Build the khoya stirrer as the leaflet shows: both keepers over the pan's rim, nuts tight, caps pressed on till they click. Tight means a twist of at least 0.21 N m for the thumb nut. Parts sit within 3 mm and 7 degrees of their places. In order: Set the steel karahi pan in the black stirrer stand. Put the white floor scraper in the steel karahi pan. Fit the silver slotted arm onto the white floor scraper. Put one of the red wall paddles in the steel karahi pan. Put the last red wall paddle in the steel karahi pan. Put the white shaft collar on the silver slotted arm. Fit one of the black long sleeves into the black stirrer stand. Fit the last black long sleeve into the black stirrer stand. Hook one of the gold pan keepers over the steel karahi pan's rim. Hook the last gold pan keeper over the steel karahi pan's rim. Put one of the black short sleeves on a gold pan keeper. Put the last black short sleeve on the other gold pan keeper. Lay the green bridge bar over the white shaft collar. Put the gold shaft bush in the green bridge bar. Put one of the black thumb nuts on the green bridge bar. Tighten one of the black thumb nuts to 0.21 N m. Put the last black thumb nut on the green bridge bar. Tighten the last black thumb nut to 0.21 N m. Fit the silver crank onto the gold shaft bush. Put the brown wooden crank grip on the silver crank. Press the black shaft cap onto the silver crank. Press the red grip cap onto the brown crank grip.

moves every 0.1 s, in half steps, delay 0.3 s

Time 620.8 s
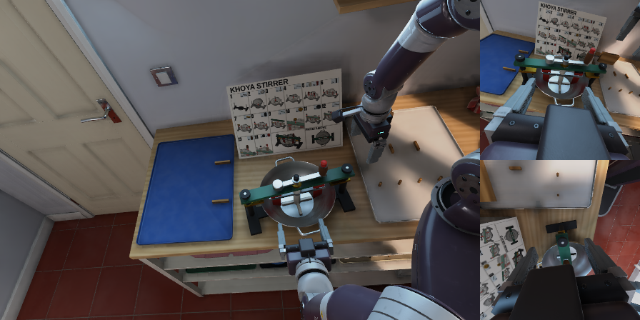C553 R563673378499600500519500402094e576554348 L510680325495540592600500506094e531592255

R585526522
R583526521
R583526521
R585524519
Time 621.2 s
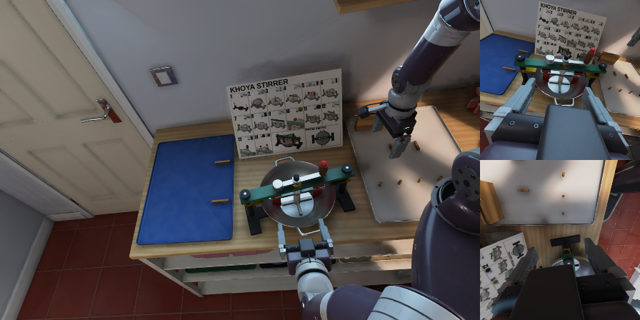C553 R580678383499600500519500402094e584556354 L510680325495540592600500506094e531592255

R583524521
R582526522
R572524519
R560520515
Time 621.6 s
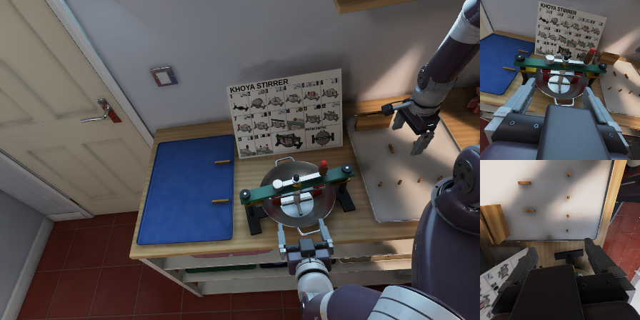C553 R598684388499600500519500402094e594561361 L510680325495540592600500506094e531592255

R542514511
R528508507
R513504503
hold
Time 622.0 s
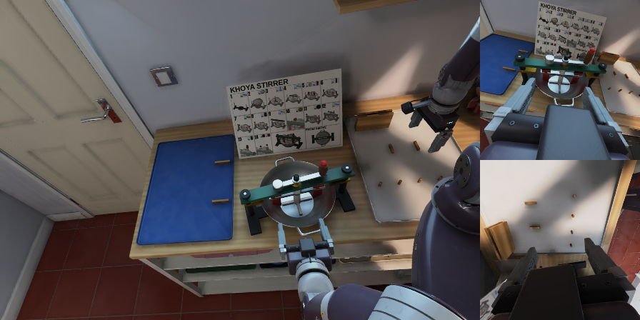C553 R612689392499600500519500402094e604567365 L510679325495540592600500506094e531592255

hold
hold
hold
hold
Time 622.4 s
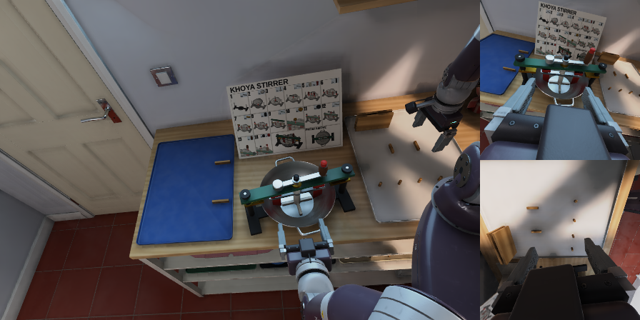C553 R614690393500600500519500402094e607568366 L510679325495540592600500506094e531592255

R498498499
hold
hold
hold
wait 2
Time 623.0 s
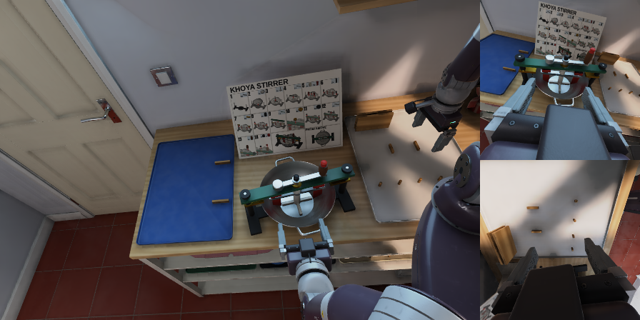C553 R614690393500600500519500402094e606568366 L510679325495540592600500506094e531592255

hold
hold
hold
hold
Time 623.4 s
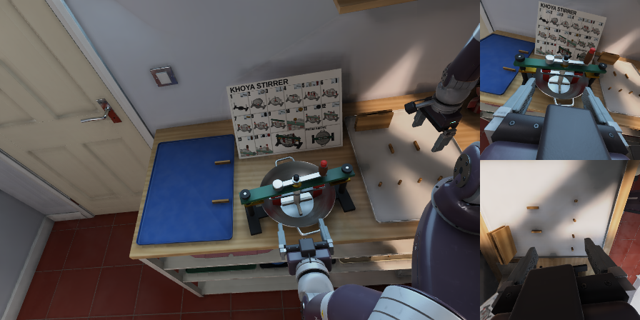C553 R614690393500600500519500402094e606568366 L510679325495540592600500506094e531592255

hold
hold
hold
hold
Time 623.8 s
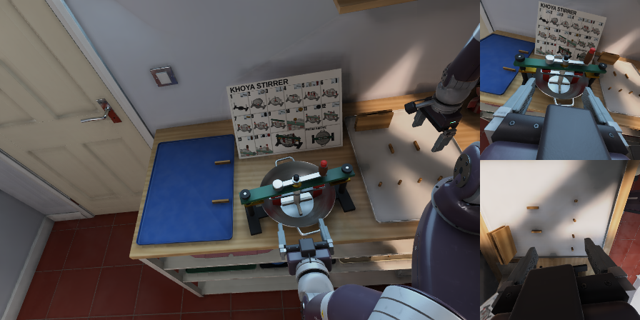C553 R614690393500600500519500402094e606568366 L510679325495540592600500506094e531592255

done
